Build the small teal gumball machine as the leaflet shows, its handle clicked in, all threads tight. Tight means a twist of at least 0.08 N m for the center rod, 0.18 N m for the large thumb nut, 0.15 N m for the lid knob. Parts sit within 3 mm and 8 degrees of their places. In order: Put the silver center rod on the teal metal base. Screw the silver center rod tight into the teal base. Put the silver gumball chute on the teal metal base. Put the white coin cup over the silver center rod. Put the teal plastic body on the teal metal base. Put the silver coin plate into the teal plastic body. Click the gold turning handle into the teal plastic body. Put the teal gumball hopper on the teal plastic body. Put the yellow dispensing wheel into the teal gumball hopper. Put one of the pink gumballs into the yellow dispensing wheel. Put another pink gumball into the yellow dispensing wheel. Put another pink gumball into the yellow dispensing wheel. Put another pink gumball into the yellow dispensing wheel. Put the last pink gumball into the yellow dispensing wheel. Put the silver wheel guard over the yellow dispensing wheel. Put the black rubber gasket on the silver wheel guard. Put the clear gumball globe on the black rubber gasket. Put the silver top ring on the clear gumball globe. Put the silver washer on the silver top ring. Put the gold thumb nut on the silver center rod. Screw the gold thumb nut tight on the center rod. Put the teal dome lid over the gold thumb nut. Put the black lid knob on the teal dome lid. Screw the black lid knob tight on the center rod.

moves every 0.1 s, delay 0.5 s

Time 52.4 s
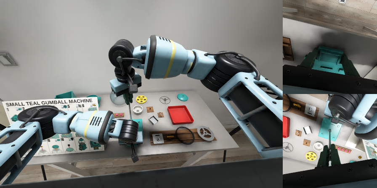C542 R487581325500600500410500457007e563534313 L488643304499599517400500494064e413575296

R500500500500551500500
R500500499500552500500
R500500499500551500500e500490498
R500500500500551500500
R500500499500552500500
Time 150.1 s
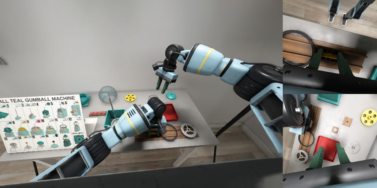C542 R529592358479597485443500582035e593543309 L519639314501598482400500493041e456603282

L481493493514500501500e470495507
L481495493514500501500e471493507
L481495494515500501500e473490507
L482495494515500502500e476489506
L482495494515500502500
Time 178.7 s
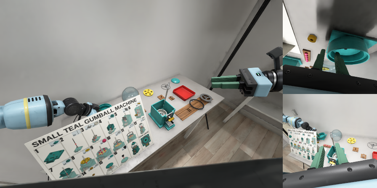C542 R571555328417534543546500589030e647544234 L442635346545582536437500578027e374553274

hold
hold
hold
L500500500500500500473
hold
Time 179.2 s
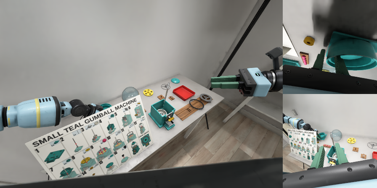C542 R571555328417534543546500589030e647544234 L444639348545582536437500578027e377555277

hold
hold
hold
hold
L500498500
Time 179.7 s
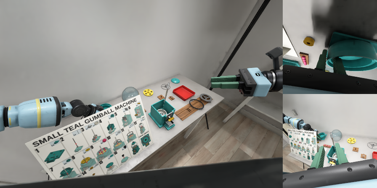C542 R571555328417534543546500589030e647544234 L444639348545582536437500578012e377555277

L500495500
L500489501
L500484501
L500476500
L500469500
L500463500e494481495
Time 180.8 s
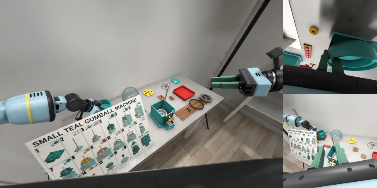C542 R571555328417534543546500589030e647544234 L444624348545582536437500578012e374548274

L503455500
L506458500
L510458501e505482502
L515459502
L520459503
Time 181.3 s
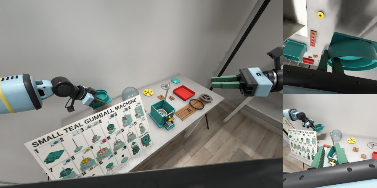C542 R571555328417534543546500589030e647544234 L444600348545582536437500578012e372538271

L522461503
L524464502e515479509
L525467501
L529473499501501500500
L534481498
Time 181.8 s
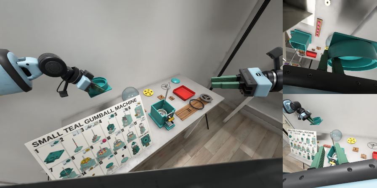C542 R571555328417534543546500589030e647544234 L452575348545582535437501578012e375529272

L539488496501502500500e523485514
L542494495
L543497493500502500500
L544499493500502500500
L544498493501502500500e530489514
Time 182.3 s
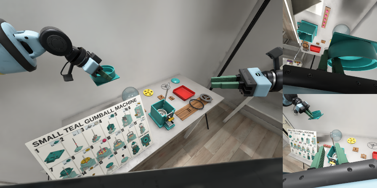C542 R571555328417535543546500589030e647544234 L467561349545582535438500578012e384520278

L544498493501502500500
L543497492500502500500
L543498492500502500500e533491512
L544498492501502500500
L544499492501502500500
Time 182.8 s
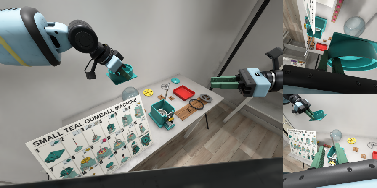C542 R571555329417535543546500589030e647544234 L490560345546582534441500581012e399514287

L544496492501502500500e537494506
L542499494500502500500
L541500495e536497504
L536504496500501500500
L531501497
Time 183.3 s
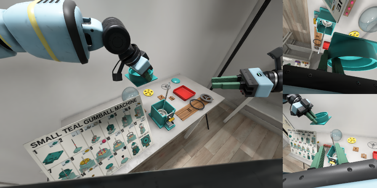C542 R571554327417534543546500589030e647544233 L515558340547582532444500583012e418509292

L527501498501501500500
L521504499
L516504500e516501500
L511503501
L507501501
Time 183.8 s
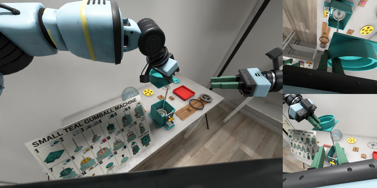C542 R571555328417534543546500589030e647544234 L535559338548582531446500584012e436509295

L503500500
hold
hold
hold
L500501500
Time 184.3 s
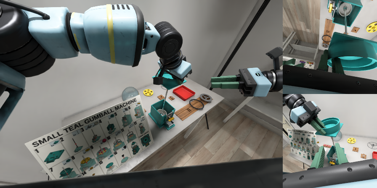C542 R571555328417534543546500589030e647544234 L544561338548582531447500585012e445511296

L500502500
L500504500
L501505500
L501506499
L500505499
L500504500
L500502500
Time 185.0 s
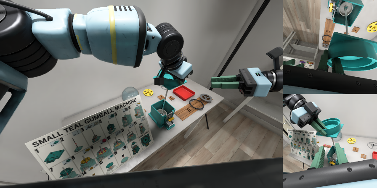C542 R571555328417534543546500589030e647544234 L544562338548582531447500585012e445511296

hold
L500500500
hold
hold
hold
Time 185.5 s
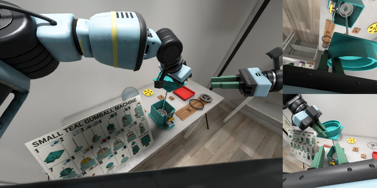C542 R571555328417534543546500589030e647544234 L544565338548582531447500585012e445512297

hold
L500500500
L500501500
L500502500
L500503500
L500503500
L500502500
L500502500
L500502500
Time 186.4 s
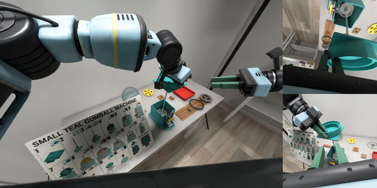C542 R571555328417534543546500589030e647544234 L545566338548582531447500585012e445513297

L499502499
L499502499
hold
hold
hold
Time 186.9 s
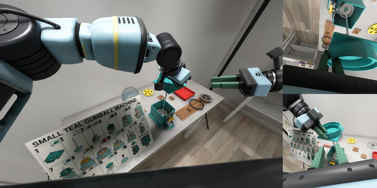C542 R571555328417534543546500589030e647544234 L545568338548582531447500585012e445513297

L500501500
hold
L499503500
L499504501
L500505501e501499500
L500505500
L500507499
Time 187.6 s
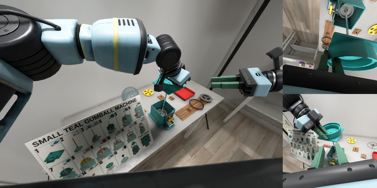C542 R571555328417534543546500589030e647544234 L545569338548582531447500585012e445514297

L500507500
L499509500
L500509500
L500509500
L500509500
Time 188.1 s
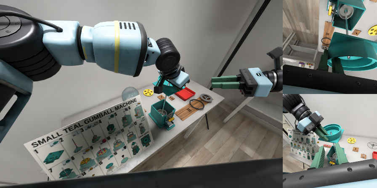C542 R571554328417534543546500589030e647544233 L544571337548582531447500585012e445514297

L500510500
L500510500
L499512500e502503500
L499513500
L500513500
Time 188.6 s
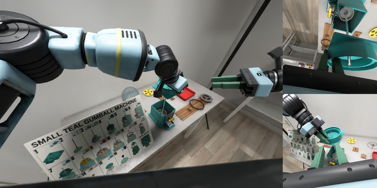C542 R571554328417534543546500589030e647544233 L544576337548582531447500585012e446516298

L500516500
L500511500
L500509500
L500507500
L500505500
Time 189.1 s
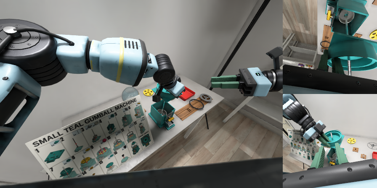C542 R571555329417534543546500589030e647545235 L544583339548582531447500585012e446520300

hold
hold
hold
L500501500e501497499
L500503500
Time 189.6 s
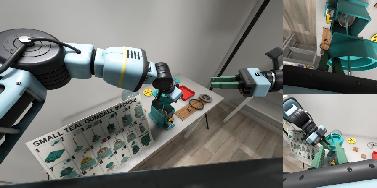C542 R571555329417534543546500589030e647544234 L544589339548582531447500585012e447522300

L500506499
L500508499
L500511499
L500513500
L499514500
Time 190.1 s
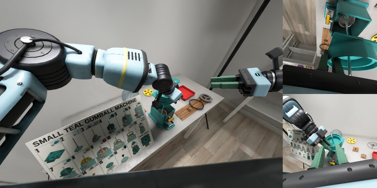C542 R571555328417534543546500589030e647544234 L544591338548582531447500585012e448522300

L499514500
L500515499e504505501
L500515500
L500515500
L500515500
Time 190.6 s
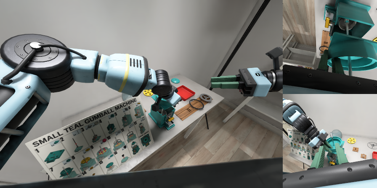C542 R571555328417534543546500589030e647544234 L544597338548582531447500585012e448525301

L500513500
L500510500e503503500
L500507500
L500504500
L500502500
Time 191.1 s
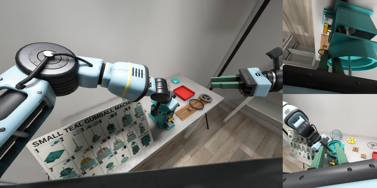C542 R571555328417534543546500589030e647544234 L544605338548582531447500585012e450529302

hold
hold
L500500500
hold
L499501500
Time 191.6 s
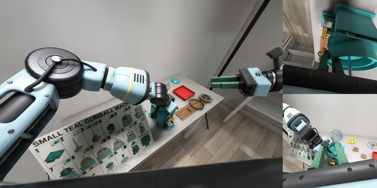C542 R571555328417534543546500589030e647544234 L545609338548582531447500585012e451531302

L499502500
L500503499
L500503500
L500503500
L500503500
L500503500
L499503499
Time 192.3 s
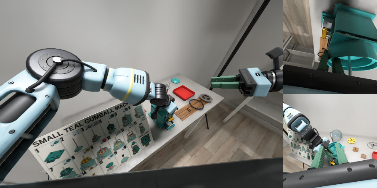C542 R571555328417534543546500589030e647544234 L544610338548582531447500585012e451532302

L499503499
L500502500
L500502500
hold
hold
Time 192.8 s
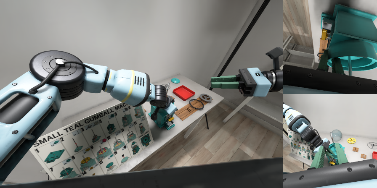C542 R571555328417534543546500589030e647544234 L544612338548582531447500585012e451533302

L500501500500500500515
L500501500500500500514
L500500500
hold
L500498500
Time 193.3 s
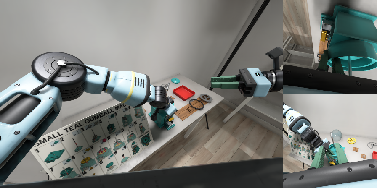C542 R571555328417534543546500589030e647544234 L544613338548582531447500585012e452533302

L499496499
L499492499
L498487499e497490499
R500500500500499499500 L497481498
R500500500500498498500 L496476497
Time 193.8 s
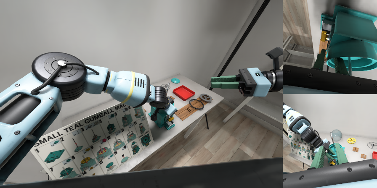C542 R571555328417534543546500589030e647544234 L544613338548582531447500585026e451533302

R499500500500496496500 L495471495500500500504e489480496
R498501500500494493500 L493468492
R499501500499491490504 L491465491e485476493
R499501499499489488500 L489462489
R499501500500489487497 L489460488
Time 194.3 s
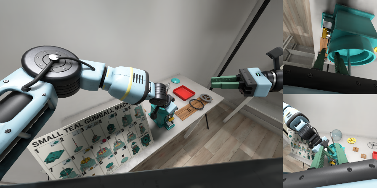C542 R571555328417536542545499589030e647544235 L543604337548582531447499585026e449527302

R499503500499489487500 L488462488499501500500e481478491
R499501500499488487500 L485463489500502499503
R499501500499488487500 L480467489500502499500
R499500500500488486500 L475470489500502499506
R500501500500488486500 L471473490501503499500e465489489
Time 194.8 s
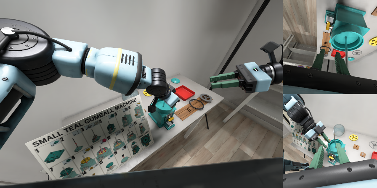C542 R570556328419551528528493596031e646546245 L538585331548582531447499585030e440515298

R500501500499488487505 L469475489501504498504
R500501500499488487500 L468477488500505498500
R501499500500488487497 L467476488501505498504e460498484
R501500500500488487500 L466477488501504498500
R501500500499488487500 L466478489501504498504
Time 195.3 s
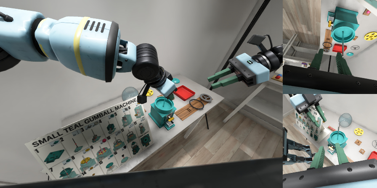C542 R570556328429569511506490599031e642546260 L528568326551581530449500586036e424506292

R501503501499489486500 L466483490500505498500
R500500502500489487500 L465483491500504499503e464507481
R498500501501488488500 L463488491500504499500
R496500501503487490505 L461494492500504499500
R493500502506487492500 L459499493500503499500
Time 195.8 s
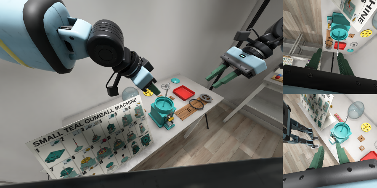C542 R570556329447585496481492598033e636544274 L509555320556578527457500590048e402506285

R490501503508487493500 L458503494500503499503e466519475
R487501503509486494497 L458504495500503500500
R486500503509486496500e494493507 L459504495500503500500
R486500503510486496500e496488503 L459504494500503500500
R486501502510486496500 L459504494500503500503
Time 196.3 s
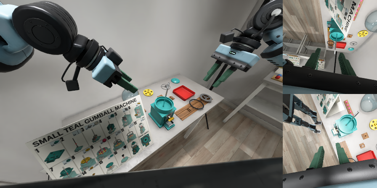C542 R569556329468594489458496591038e629541283 L489549315560576523464500593051e382514273

R486499503510486496500 L459503494500503499500
R486501504509486496500 L458505494500503499500
R485501504509486496500 L457504495500503500500e484516469
R485500503510486496504 L461504495500503500500
R485500503510486496500 L467503496
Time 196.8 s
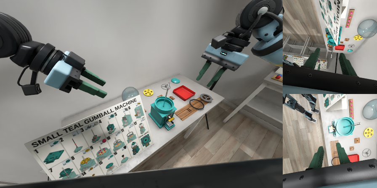C542 R562557330480598499435487575035e626537286 L466550311562576520469500595057e367525257

R485500504510486496500 L474504496500502500505
R486499505509486496500 L482502498
R486499504509486496500 L490501499
R486499504510486496500e495495504
R485499504510487496503
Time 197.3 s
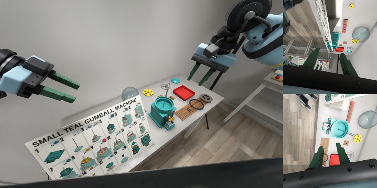C542 R554557332486598513416481551039e622537290 L444553308565574517474500597057e359535243

R484500503510486496500 L501500500500500500497
R484499503510486496496
R484499504510486496500
R485499504509486496500
R485500503509486496500
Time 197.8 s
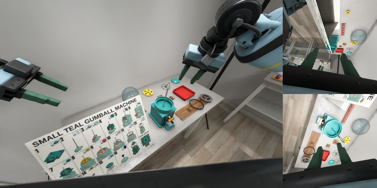C542 R546556334489595528405482524040e618535293 L437553307565574516476500597062e357536239

R484500503510486496500
R484499503510486496500
R485499503509488496504
R487499503508489497500
R490499502506491498497
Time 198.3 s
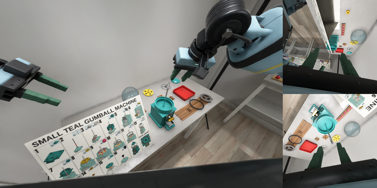C542 R538556336487590541401488495038e614534296 L437553307565574516476500597059e358536239

R493500501504494498500
R496500501502497499500
R498500500501499500500
R500500500
hold
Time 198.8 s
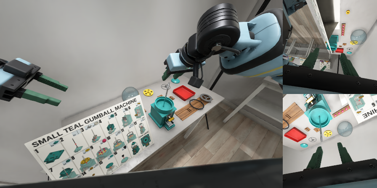C542 R530556338482583552405498470042e612535298 L437553307565574516476500597059e358536239

hold
hold
hold
hold
B501498501
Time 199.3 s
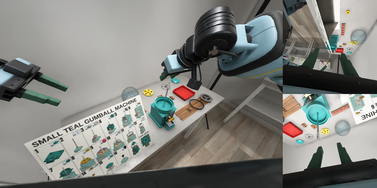C542 R528556338481582554406500466040e611535298 L437553307565574516476500597059e358536239

B501494503
B502491505
B502489507
B503486509
B504484510
L500500500 B505481511
B505479513
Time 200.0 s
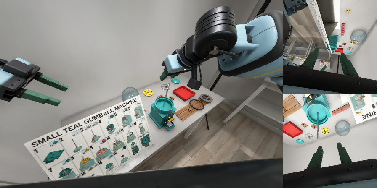C542 R528556338481582554406500466040e612535298 L437553307565574516476500597059e358536239

B505476514
B506474515
B506472517
B507471518
B507469519
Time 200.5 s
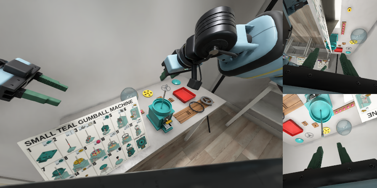C542 R528556338481582554406500466040e611535297 L437553307565574516476500597059e356536240

B508467519
B508466521
B509465522
B509463522
B509462522
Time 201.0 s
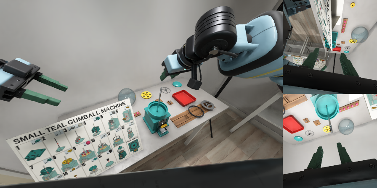C542 R528556338481582554406500466040e611535298 L437553307565574516476500597059e358536239

B509462523
B509462523
B509461523
B509461523
B510461524
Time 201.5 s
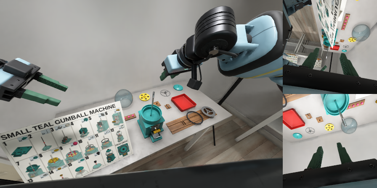C542 R528556338481582554406500466040e611535298 L437553307565574516476500597059e358536239

B510461524
B509461523
B509463523
B509464522
B508465521
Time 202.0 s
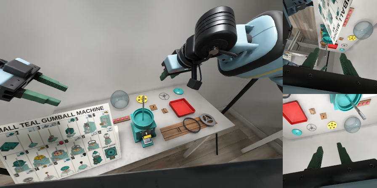C542 R528556338481582554406500466040e610535297 L437553307565574516476500597059e355536240

B508465521
B508467520
B507469519
B507471517
B507473516
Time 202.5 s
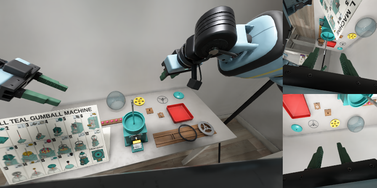C542 R528556338481582554406500466040e610535297 L437553307565574516476500597059e356536240

B506475515
B505477514
B505479513
B504481511
B503484510
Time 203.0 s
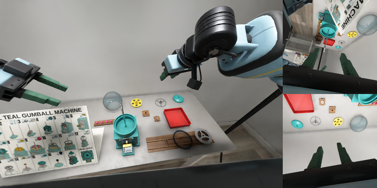C542 R528556338481582554406500466040e610535297 L437553307565574516476500597059e356536240

B503487508
B503490506
B502492505
B501495503
hold
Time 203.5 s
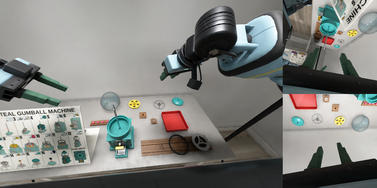C542 R528556338481582554406500466040e611535298 L437553307565574516476500597059e357536239

hold
hold
hold
hold
R498504503
